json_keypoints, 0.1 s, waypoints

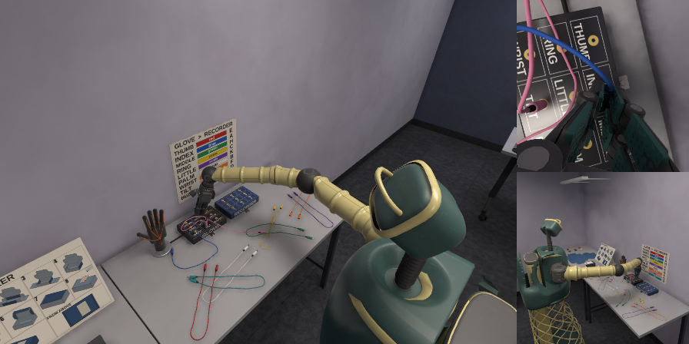R 1019 -47 74, 13 27 -95, 89 -46 -1, 11. Base. Camera -9 565 1152, 58 -58 -58, -70 -72 3
{"arm": {"points": [1003.1, -79.8, 188.2, 1004.9, -40.2, 73.9, 1032.1, -54.4, 73.5]}, "base": [0.0, 0.0, 0.000]}

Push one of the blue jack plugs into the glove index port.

{"arm": {"points": [1003.3, -79.7, 173.8, 1009.8, -43.0, 59.3, 1027.5, -52.2, 59.1]}}
